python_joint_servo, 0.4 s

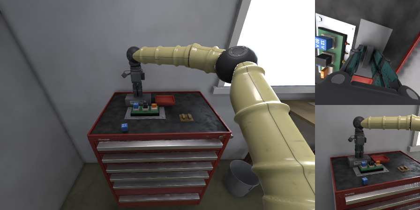R joints 118 6 70 69 122 86 -36, 832 135 75, 0 0 -100, 100 4 0, 32. Torso joints 505. Camera 140 1 415, 85 1 -53, 1 -100 0
arm.servo_j([2.052, 0.113, 1.217, 1.197, 2.124, 1.496, -0.634])
arm.gripper.move(0.032)
torso.move(0.505)

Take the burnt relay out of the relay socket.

arm.servo_j([2.113, 0.177, 1.239, 1.309, 2.145, 1.513, -0.586])
arm.gripper.move(0.044)
